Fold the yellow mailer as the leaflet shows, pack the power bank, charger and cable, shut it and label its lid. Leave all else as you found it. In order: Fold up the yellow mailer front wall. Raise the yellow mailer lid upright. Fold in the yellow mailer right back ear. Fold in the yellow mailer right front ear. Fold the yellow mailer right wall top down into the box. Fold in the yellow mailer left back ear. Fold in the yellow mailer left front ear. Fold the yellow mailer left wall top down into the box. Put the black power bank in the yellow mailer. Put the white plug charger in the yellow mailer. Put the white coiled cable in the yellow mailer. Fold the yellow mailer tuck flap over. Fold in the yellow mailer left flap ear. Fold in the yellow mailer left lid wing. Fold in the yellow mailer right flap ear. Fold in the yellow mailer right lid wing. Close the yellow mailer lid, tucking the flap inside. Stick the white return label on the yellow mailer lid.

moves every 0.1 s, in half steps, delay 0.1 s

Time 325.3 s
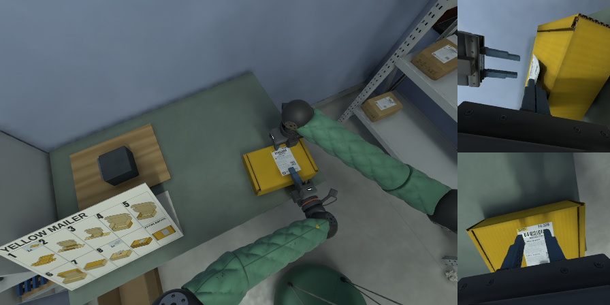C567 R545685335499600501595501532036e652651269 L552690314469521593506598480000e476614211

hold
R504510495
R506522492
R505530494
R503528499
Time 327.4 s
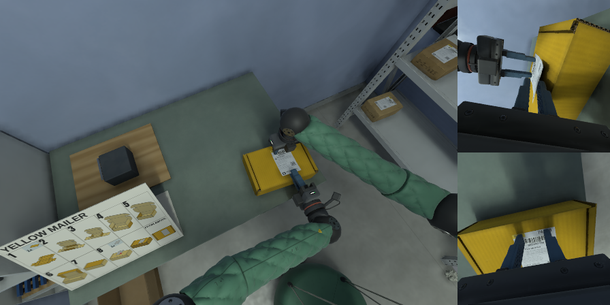C567 R546693334499600501595501533036e652653266 L554687309469521593506598480014e474614209

L508480449498500499508
L502478448496500498500e479490479
L496478454496500498500
L497484472
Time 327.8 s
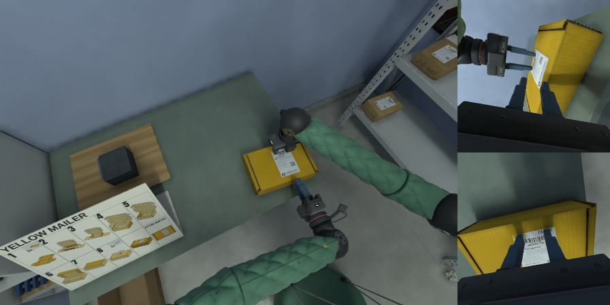C567 R546693334499600501595501533036e652653267 L555684299469523592507597478026e471614205

hold
hold
L504498500
hold
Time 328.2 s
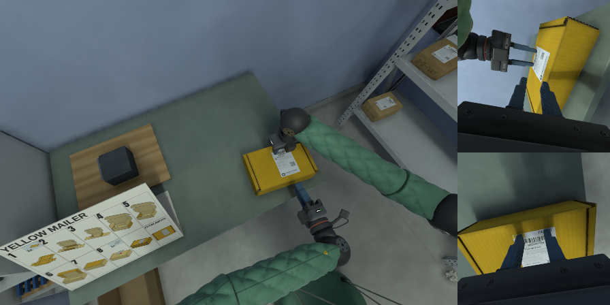C567 R546693334499600501595500533036e652653267 L554683295469524592507597477026e469613203

hold
R503494497
R504486491
R507486479
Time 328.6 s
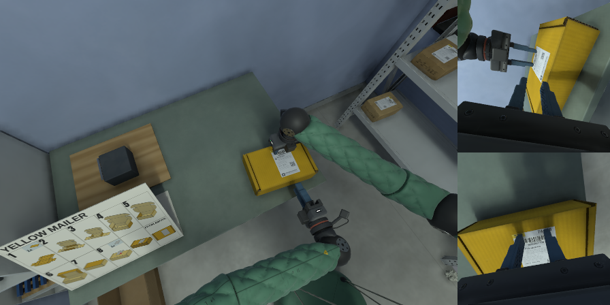C567 R546693334499600501595500532036e652653267 L555683295469524592507597477026e469613203

R511492470
R511502476
R507508485
R502512495
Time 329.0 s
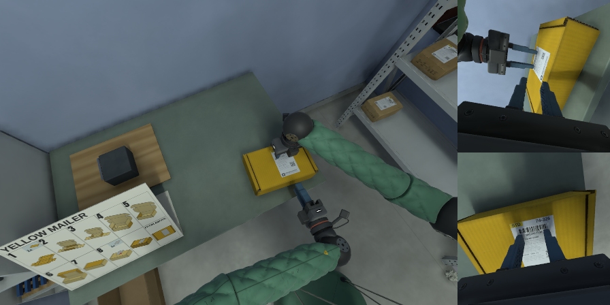C567 R547692329499600502595501532036e655655264 L555682295469524592507597477026e469613203

R501510498
hold
R503506499
R503496497
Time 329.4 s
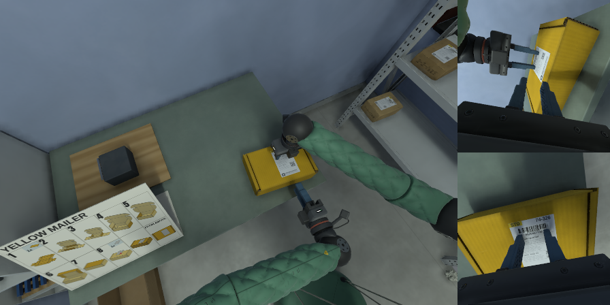C567 R547693328499600501595500532036e655655264 L555683295469524592507597477026e469613203

R505486494
R509484480
R512490468
R512502474
